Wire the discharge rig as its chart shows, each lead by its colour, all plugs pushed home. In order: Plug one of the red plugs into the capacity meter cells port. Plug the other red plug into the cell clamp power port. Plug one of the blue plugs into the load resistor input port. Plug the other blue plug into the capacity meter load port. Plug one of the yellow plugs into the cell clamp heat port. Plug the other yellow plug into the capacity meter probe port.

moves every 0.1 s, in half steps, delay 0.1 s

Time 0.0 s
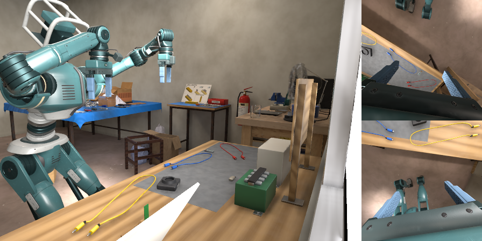C510 R427520483500600500480500402110e389498427 L480507565500600500520500598110e438474623

hold
B503501497
B512503491
B525507482
B537510473
B547512465
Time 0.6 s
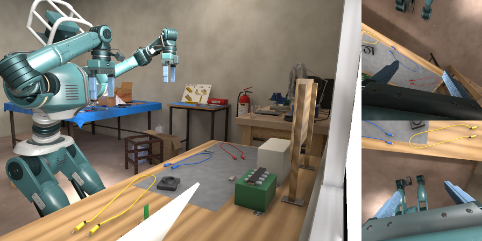C510 R431520481500600500476500403110e391498427 L488507561501600500524500597110e445474621

B554513460
B559515456
B562515454
B562515454
B559514456
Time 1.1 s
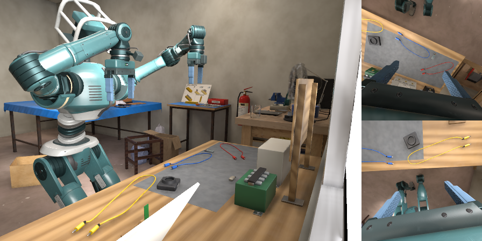C510 R451520468500600500461500408110e401498422 L519507539500600500539500592110e485474606

B554513460
B546512465
B537510472
B526507480
B514504489
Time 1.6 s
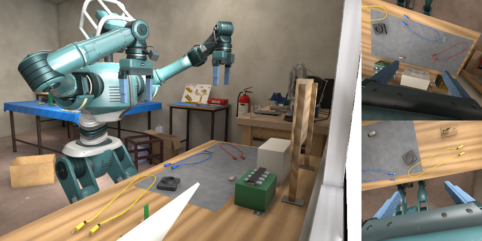C510 R465520456500600500449500414110e411498416 L543507516500600500550500586110e519474586

hold
hold
hold
hold
hold
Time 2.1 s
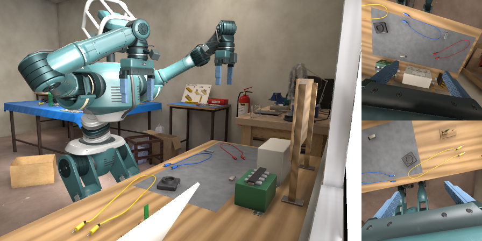C510 R466520455500600500448500414110e412498415 L544507514500600500551500586110e523474583

hold
hold
E509502
E532506
E564513
E591518
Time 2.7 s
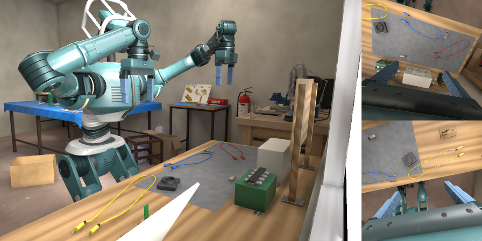C510 R466520455500600500448500414110e412498415 L544507514500600500551500586110e524474583

E601520
E589518
E559512
hold
hold
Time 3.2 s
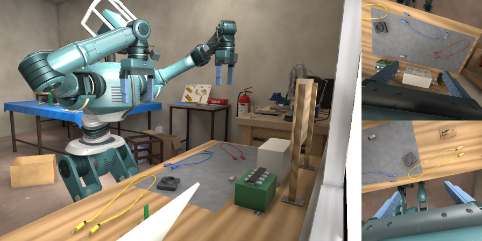C510 R466520455500600500448500414110e412498415 L544507514500600500551500586110e524474583

hold
hold
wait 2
L500502500500498500460
L503506501499494503460
L504514505497488503460
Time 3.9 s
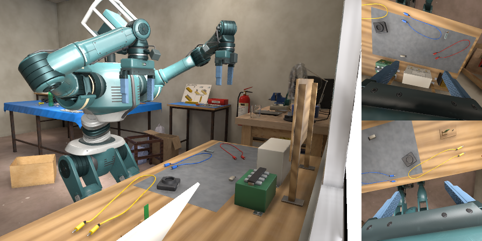C510 R466520455500600500448500414110e412498415 L544507514500600500551500586105e524474583

L507520508495482506460
L507528510496474508460
L509534510494470508460
L512536511492468509463
L512536511492468509500
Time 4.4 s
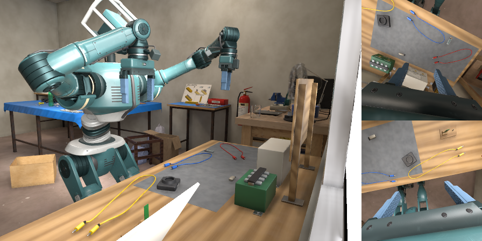C510 R466520455500600500448500414110e412498415 L546513516495600496533506594060e526477588

L514536510494468508500
L513536508494468508500
L513536508493466511500
L514534510493466511500
L514536512492468509500
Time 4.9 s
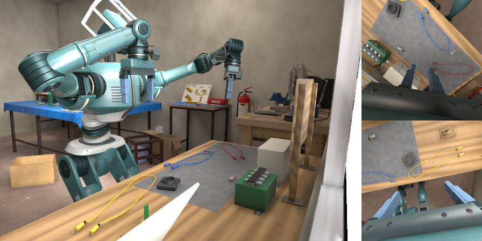C510 R466520455500600500448500414110e412498415 L549523519490599487503514599032e528483595

L514534510494468508500e501514529
L516534510494468508500
L516532510492468509500
L516536510492468509500
L515534508492468509500
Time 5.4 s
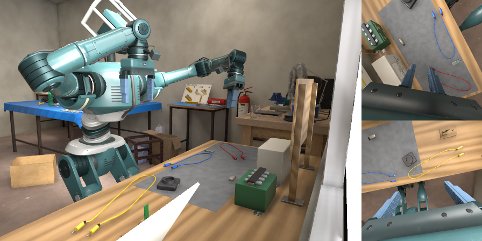C510 R466520455500600500448500414110e412498415 L553532522487596477472519594032e529488602

L513534508494466508500
L514534510494466508500
L514534512492468509500
L516534512492468509500
L516534510494468508500
